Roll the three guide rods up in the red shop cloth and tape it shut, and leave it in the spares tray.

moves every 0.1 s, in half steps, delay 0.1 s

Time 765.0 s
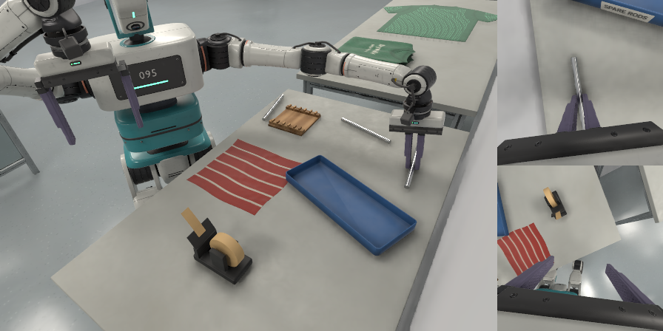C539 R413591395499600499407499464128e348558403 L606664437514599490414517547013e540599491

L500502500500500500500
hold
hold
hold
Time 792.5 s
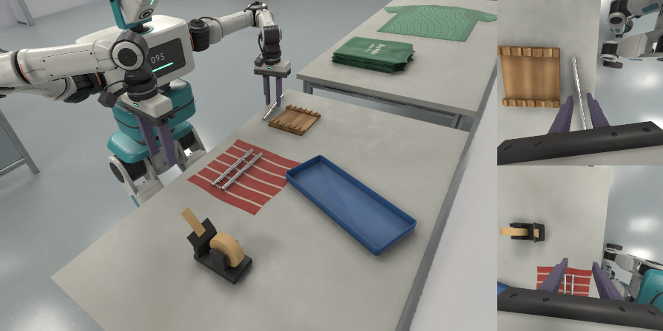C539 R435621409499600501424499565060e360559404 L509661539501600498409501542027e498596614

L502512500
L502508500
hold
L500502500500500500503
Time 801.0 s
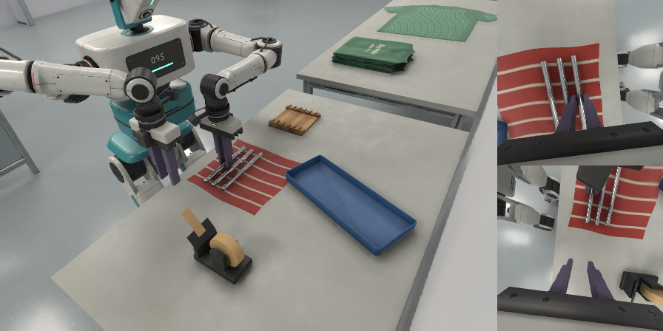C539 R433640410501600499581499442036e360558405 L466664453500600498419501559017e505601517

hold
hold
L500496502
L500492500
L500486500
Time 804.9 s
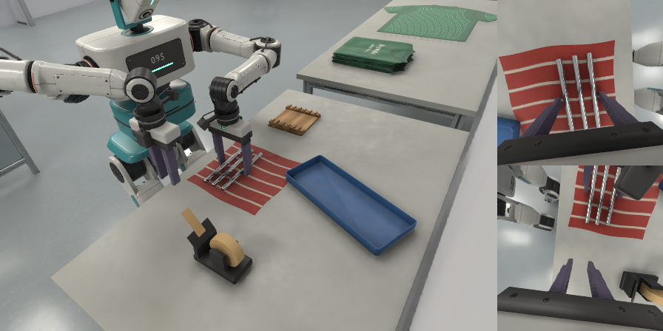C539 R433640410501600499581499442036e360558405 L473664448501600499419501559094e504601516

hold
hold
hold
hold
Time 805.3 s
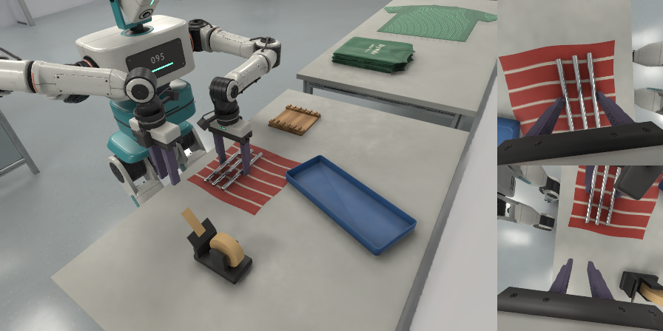C539 R433640410501600499581499442036e360558405 L473664448501600499419501559086e504601516

L500500500500500500494
hold
L500500500500500500494
hold
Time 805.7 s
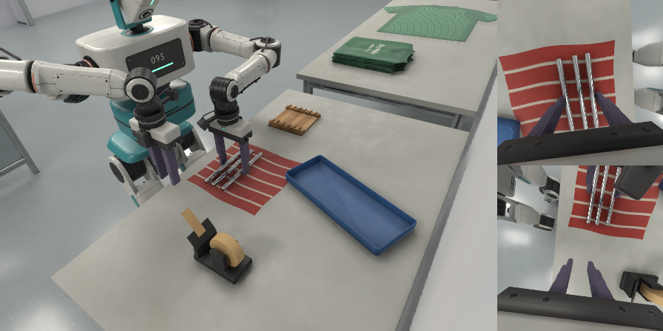C539 R433640410501600499581499442036e360558405 L473664448501600499419501559074e504601516

L500498500500500500494
hold
L500500500500500500495
L500500500
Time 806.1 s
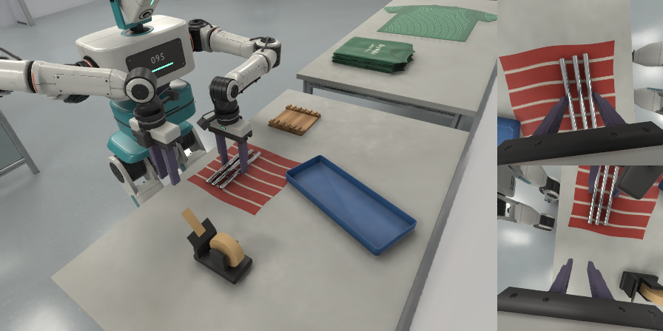C539 R433640410501600499581499442036e360558405 L473664448500600499419501559063e504601516

hold
hold
hold
hold
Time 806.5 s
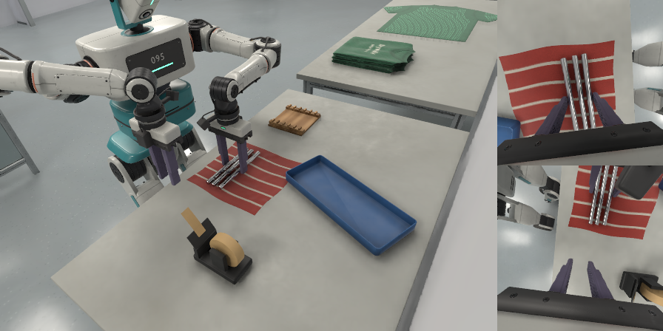C539 R433640410501600499581499442036e360558405 L473664448500600499419501559063e504601516

hold
hold
L500500500500500500495
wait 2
L502500500500500500505
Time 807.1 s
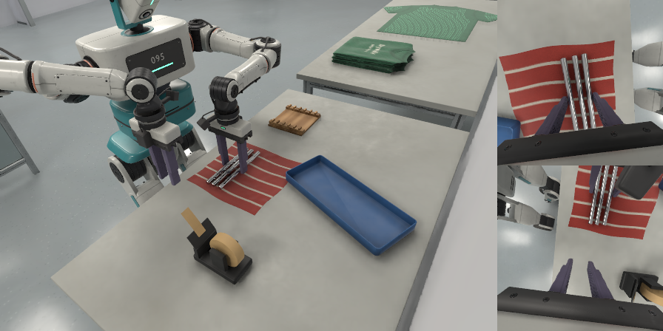C539 R433640410501600499581499442036e360558405 L473664448500600499419501559063e504601516

hold
hold
L500500500500500500495
hold
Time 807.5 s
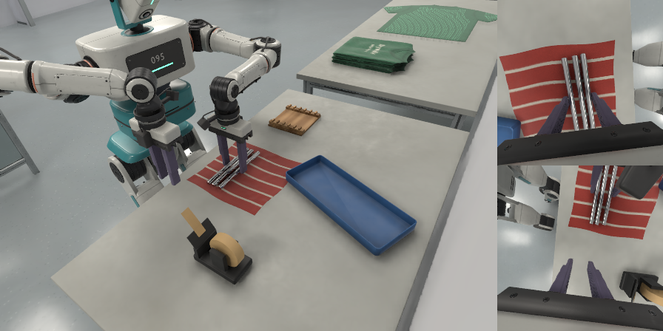C539 R433640410501600499581499442036e360558405 L473664448500600499419501559058e504601516

L500500498500500500495
hold
hold
L500500500500500500495
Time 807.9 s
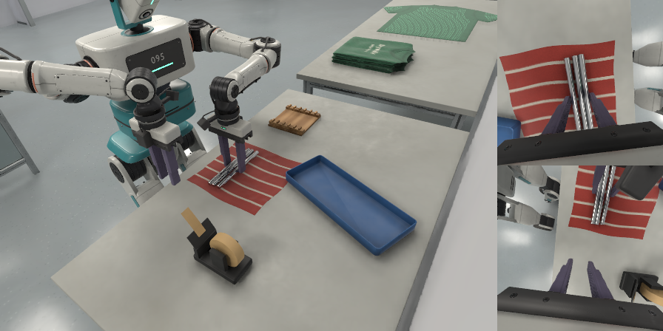C539 R433640410501600499581499442036e360558405 L473664448500600499419501559048e504601516

L502500500
hold
hold
hold
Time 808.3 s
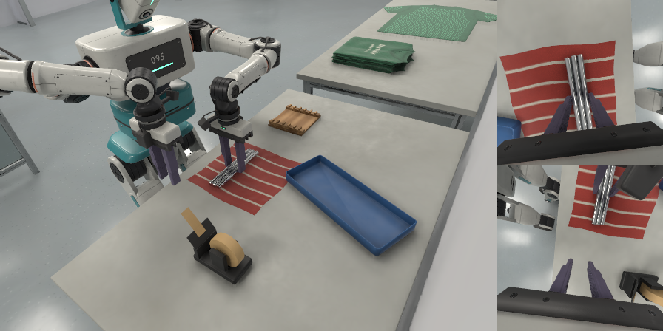C539 R433640410501600499581499442036e360558405 L473664448500600499419501559043e504601516

hold
R502500502 L500500500500500500506
R502502504
R503504508 L500498500
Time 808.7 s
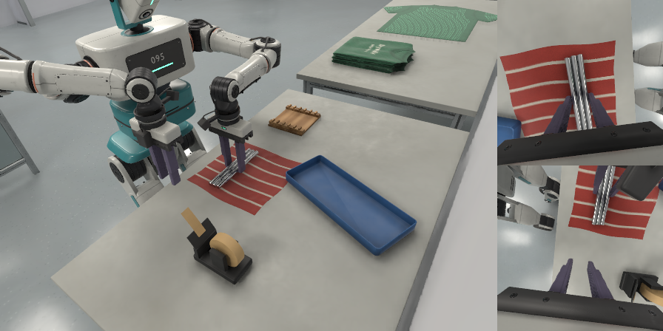C539 R434640410501600499581499442036e361558405 L473664448500600499419501559043e504601516

R503506510 L500494498
R504508512 L500490498
R506510513 L500488500
R506510515 L500486500
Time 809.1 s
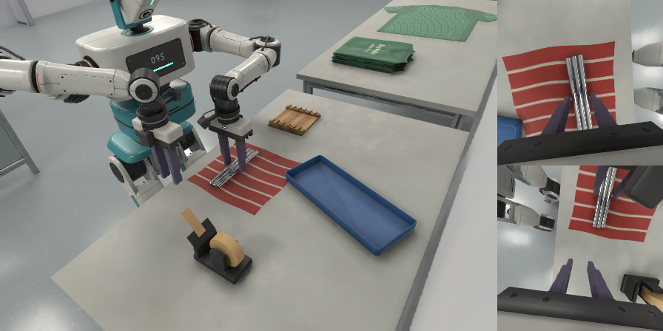C539 R434642413501600499581499442036e362558405 L473662448501600499419501559049e504600515

R504508516502500500500 L500484502
R504508514 L501484504
R504510514 L501486506500500500503
R506510515 L500488514
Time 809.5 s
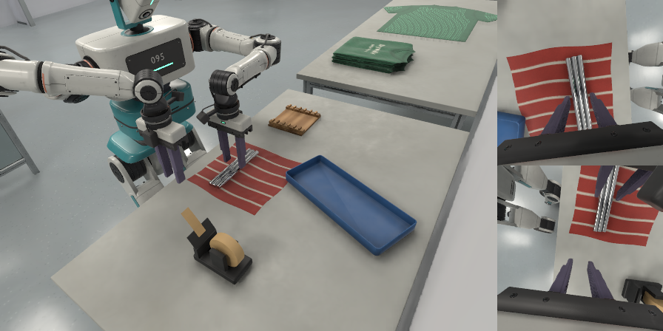C539 R436644416501600500581499442036e364558405 L473659449500600499419501559049e505598516

R506510515 L499492522500500500495
R507510519 L498494531
R509512525500500498503 L497496537500500500488
R514516532 L495498543
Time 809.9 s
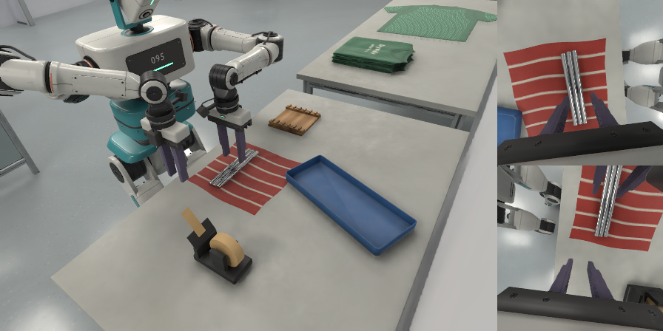C539 R437646420501600500581499442036e366558405 L473657454501600499419501559052e507598519

R519518538500500500497 L496500549500500500486
R522522542 L497500551
R520522544502500500492 L497498551500500502497
R520522546 L498500547
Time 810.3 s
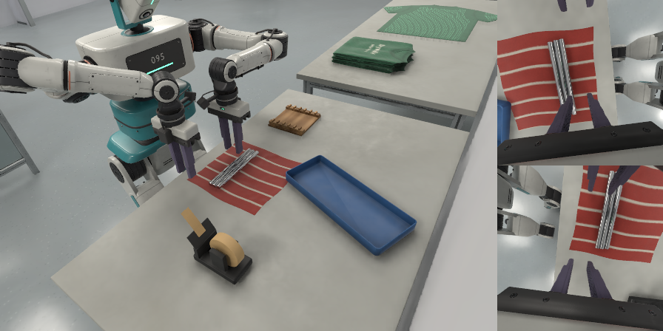C539 R441651428501600500581499442031e373558406 L472657464501600498419502559033e511598527

R520522546 L499502540
R521520540 L498506534
R518518530 L498508529
R513520523 L498512518
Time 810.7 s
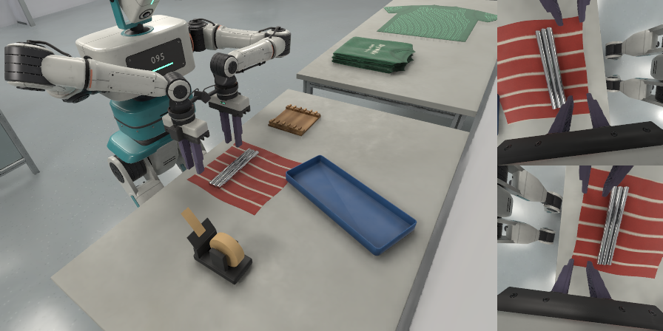C539 R445655437501600500581499442031e382558409 L472658473500600498419501559033e514599534

R506520515 L499514508500498500503
R503518508 L501514504
R500514502 L500512502
R500510500 L500508500
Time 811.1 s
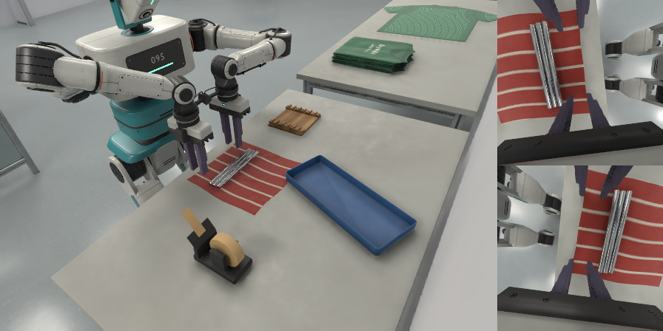C539 R447659440501600500581499442031e386560410 L472661475500600498419501558033e515600536

R500508500 L500506500500500500496
hold
hold
hold
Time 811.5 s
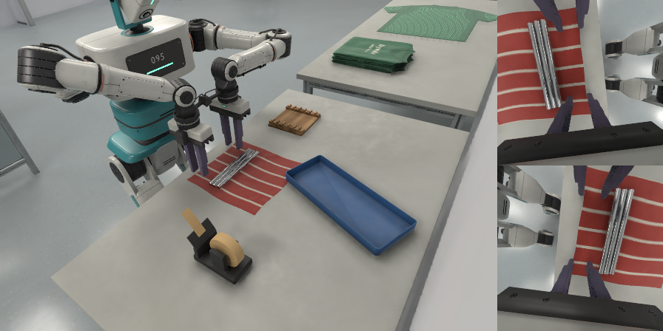C539 R447661440501600500581499442031e387560409 L472662475500600498419501558036e515601536

hold
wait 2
R500502500 L500502498
R502504498 L502504498
R502508498 L502506498502502500500
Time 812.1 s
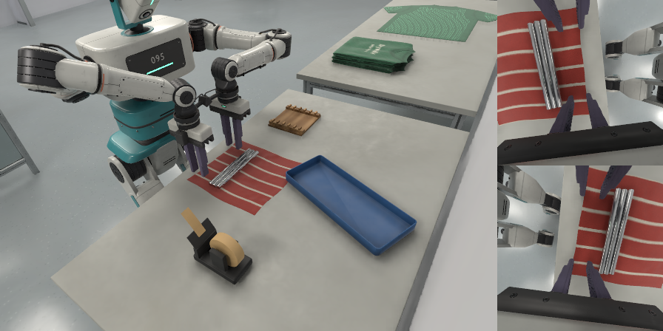C539 R447661440501600500581499442031e387560409 L472662475500600498419501558030e515601536

R502510498498500500500 L504508498
R502510498 L504508498
R504510498 L504508498
R502508498 L502508498
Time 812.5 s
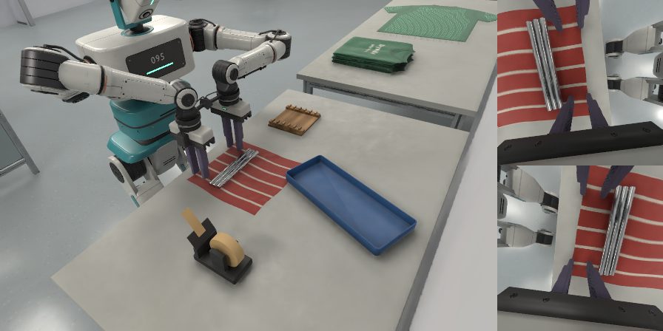C539 R447663440501600500581499441031e388561409 L473663474500600499419501559030e514602536

R500506498 L502506498
R500504500
hold
hold
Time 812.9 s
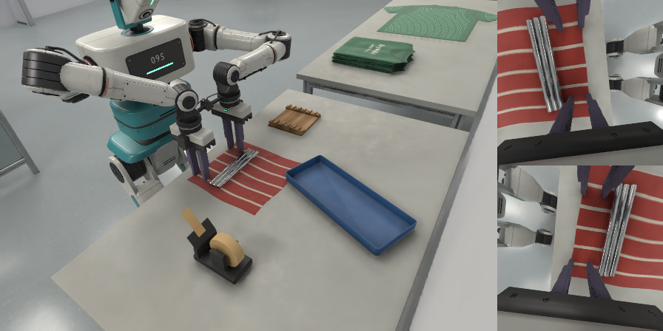C539 R447664439501600499581499442031e389562409 L473664474500600499419501559030e514602536

hold
L500502500
R500502500 L500504500
R500506500 L500506500
R500508500500500502500 L500506500
R500508500 L500508500
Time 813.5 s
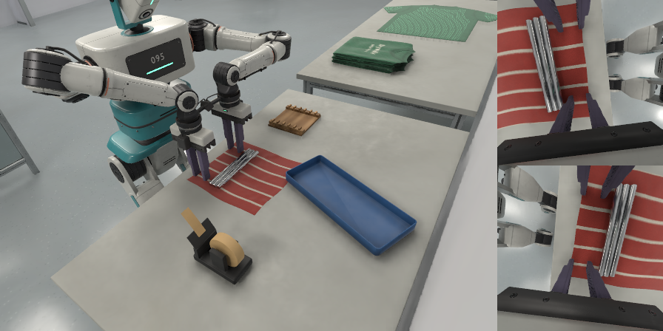C539 R447664439501600499581499442031e389562409 L473665474500600498419501559030e514602536

R500508500500500500497
R500508500500500500509 L500506500
R500506500
hold
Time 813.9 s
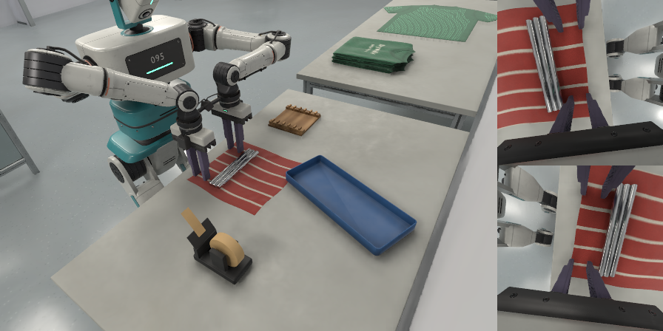C539 R447664439501600500581499442029e389562409 L473665474500600499419501559030e514602536

hold
hold
hold
R500506500500500500494 L500506500500500500494
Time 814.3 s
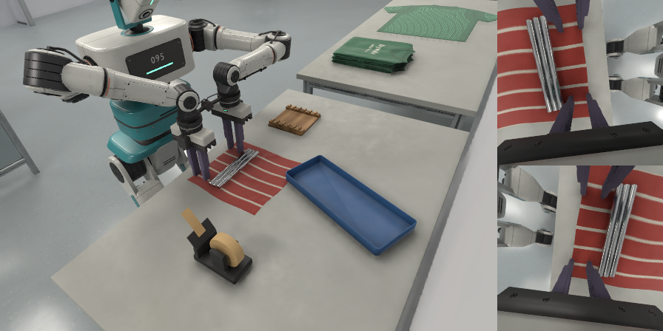C539 R447664439501600500581499442030e389562409 L473665474500600499419501559030e514602536

hold
hold
hold
hold
hold
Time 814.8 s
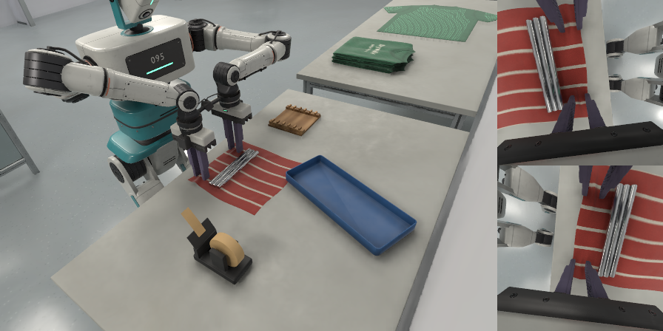C539 R448664440501600500581499442025e389562409 L473665474500600498419501559025e514602536

R500506498500500500497 L500506500500500500496
L502508500
R501506496500502500495 L504506498500500500496
R503508496 L506506497
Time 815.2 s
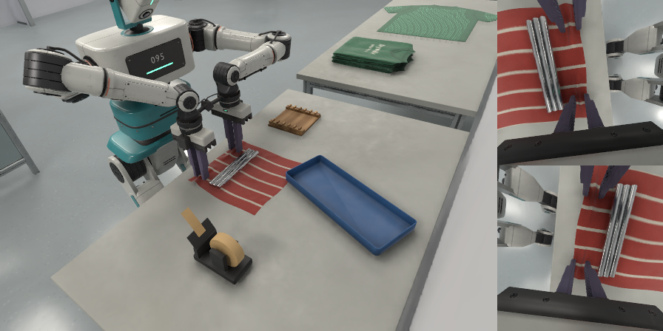C539 R448664440501600500581499442022e389562409 L473665474500600498419501559021e514603536

R505506495500500500496 L506506497500500500496
R505506495 L506506497
R503508496498500500497 L506508497502500500496
R503508496 L506506497
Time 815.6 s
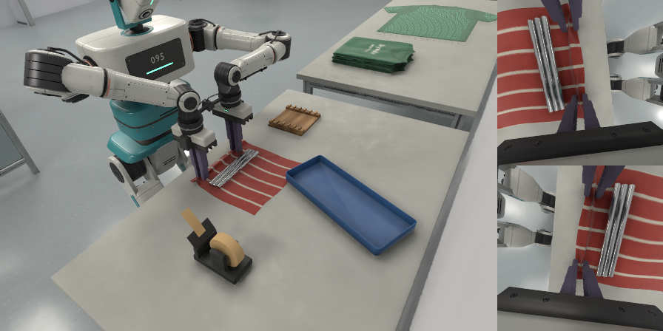C539 R448664439501600500581499442013e389563409 L474665473500600498419501559013e514603536

R503506496500500500497 L506506497500500498497
R503506496 L506506497
R503506496500500500495 L506508497
R505508495 L507506495
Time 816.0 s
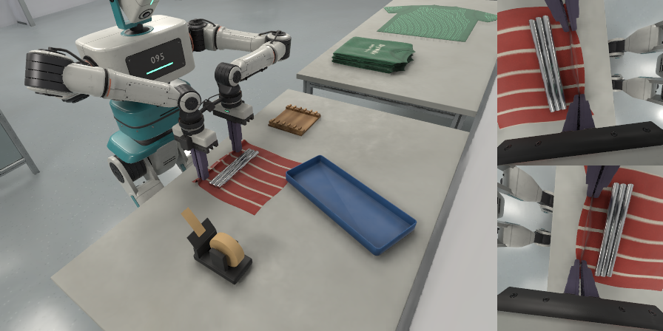C539 R449664438501600500581499441005e390563409 L474665473500600498420501559002e514602535

R505508495
R503506496 L504506498
L504508498
hold
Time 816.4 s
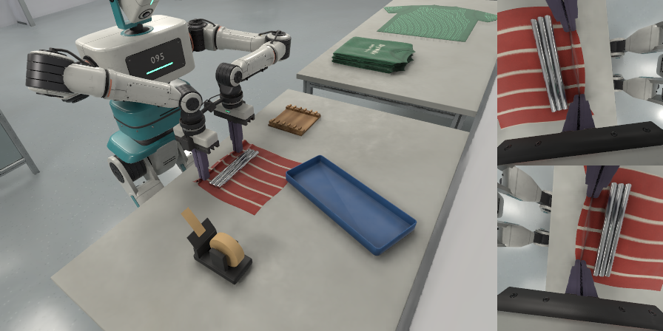C539 R450664438501600500581499442002e390563409 L475665472500600498419501559002e514602535

R502508498 L504506499
hold
hold
L502506500
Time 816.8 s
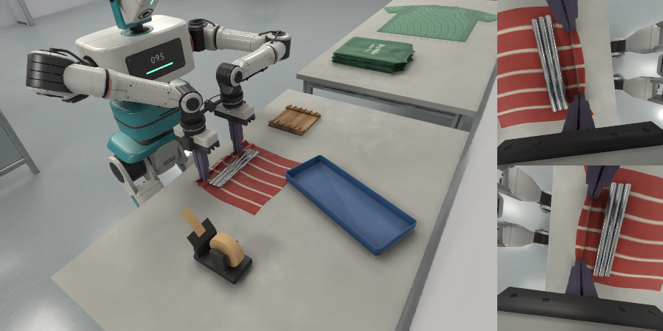C539 R450664438501600500581499442002e390563409 L475665472500600498420501559002e514602535

hold
hold
hold
hold
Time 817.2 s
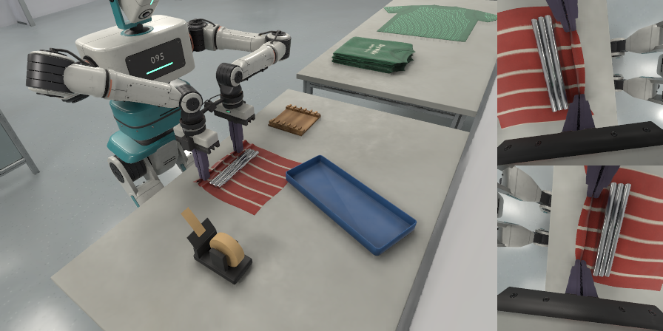C539 R450664438501600500581499442002e390563409 L475665472500600498420501559002e514602535

hold
hold
hold
hold
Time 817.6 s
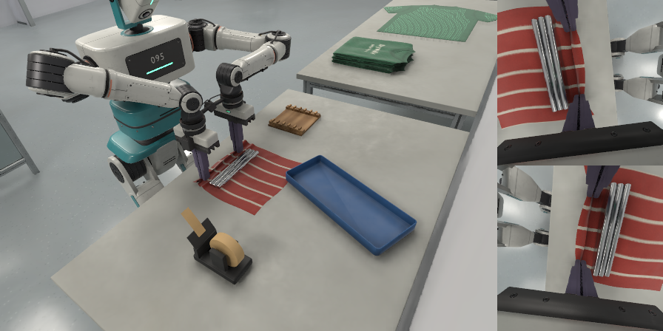C539 R450664438501600500581499442002e390563409 L475665472500600498420501559002e514602535

hold
hold
hold
hold
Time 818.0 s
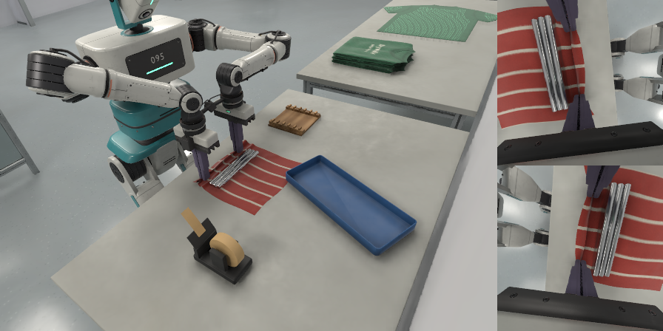C539 R450664438501600500581499442002e390563409 L475665472500600498420501559002e514602535

hold
R500504498 L502504500
R501500496 L504500499
R501496496 L504494499500498500500
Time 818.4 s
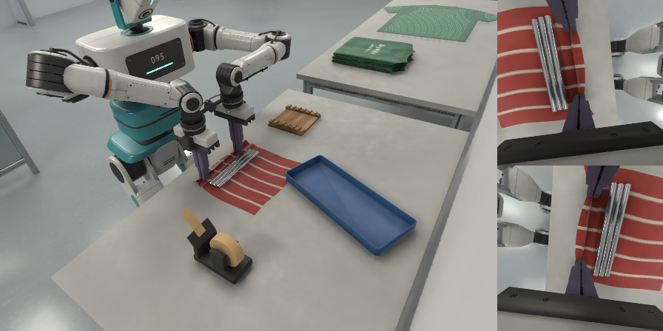C539 R450664438501600500581499442002e390563409 L475665472500600498420501559002e514602535

R504488498 L502488500
R504486499 L502486500
R504486498 L504488499
R504486498 L506488497
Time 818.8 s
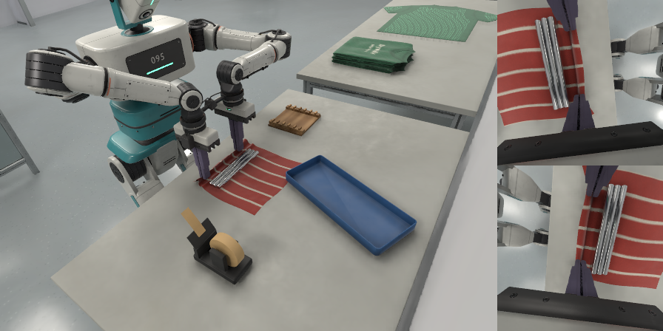C539 R451662437501600499581499442002e389562410 L476662472500600498419501559002e514601536

R506486497 L507488495
R507488495 L507488495
R507490495 L507488495
R509490495 L507490495
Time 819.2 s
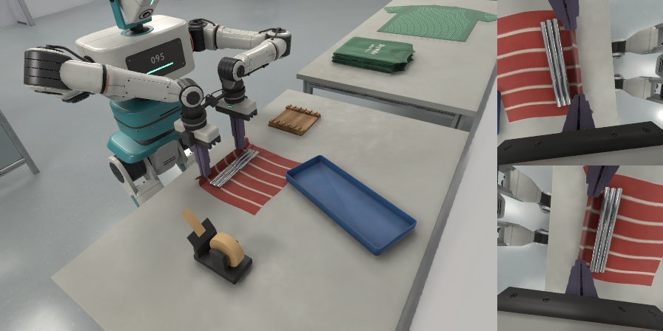C539 R452659436501600499581499442002e389562410 L477660471500600498419501559002e514600535

R509490493 L507492495
R511492493 L509494495
R511494493 L511496493
R511496493 L511498493
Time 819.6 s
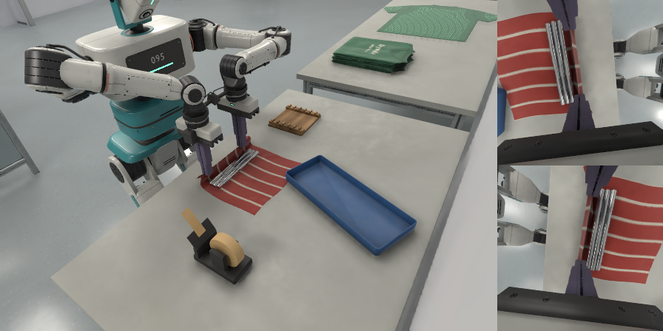C539 R454657435501600500581499442002e390561410 L479658470500600498419501559002e514599535

R511498493 L511498493
R513500492 L511498493
R513500490 L511498493
R511502493 L511502493
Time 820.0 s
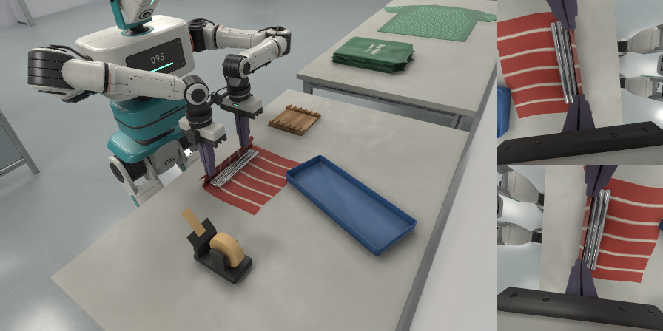C539 R457656433501600499581499442002e391562410 L482657468500600499419501559002e514598535

R511502493 L511504493
R511504493 L511506493
R511504493 L511506493
R511506493 L509506493
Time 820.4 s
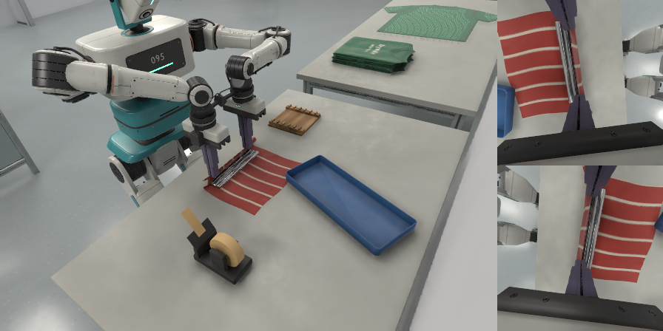C539 R459657432501600500581499441002e393563411 L484658466500600498419501559002e514599534

R511508493 L509506493
R507508495 L507506493
R506506497 L505506495
R504502498
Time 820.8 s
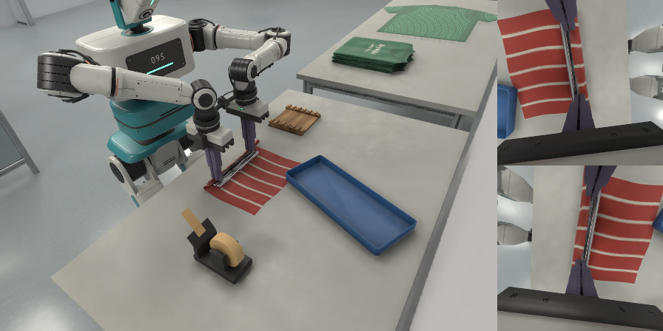C539 R461658430501600500581499442002e394565411 L486659465500600499419501559002e514599534

hold
hold
hold
hold
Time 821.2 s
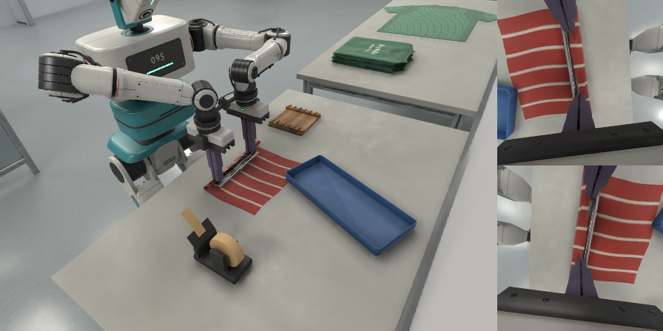C539 R462659430501600499581499442002e394565411 L486660465500600498419501559002e514599534

hold
hold
hold
hold
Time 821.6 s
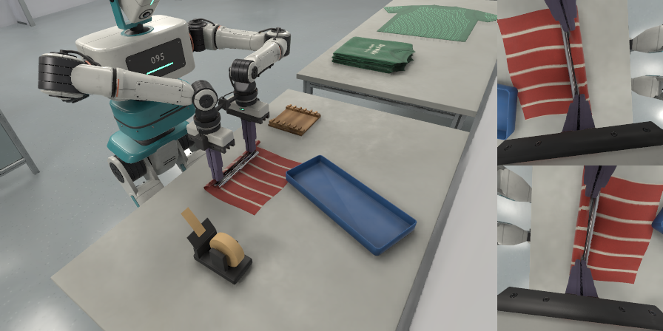C539 R462659430501600499581499442002e394565411 L486660465500600498419501559002e514599534

hold
hold
hold
hold
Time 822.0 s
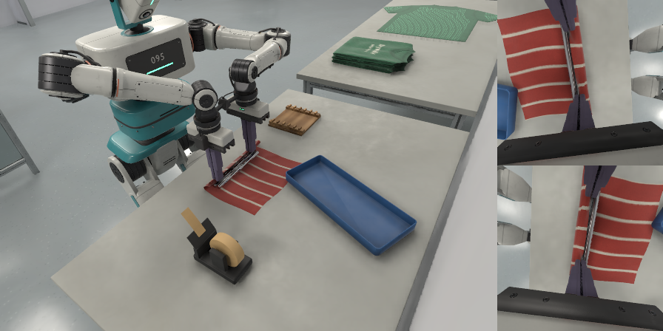C539 R462659430501600499581499442002e394565411 L486660465500600498419501559002e514599534

hold
hold
hold
hold
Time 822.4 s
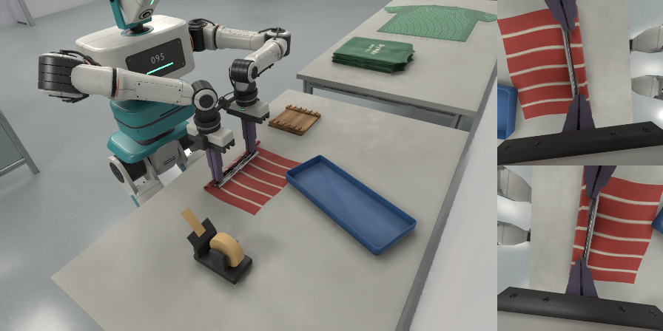C539 R462659430501600499581499442002e394565411 L486660465500600498419501559002e514599534

hold
hold
hold
hold
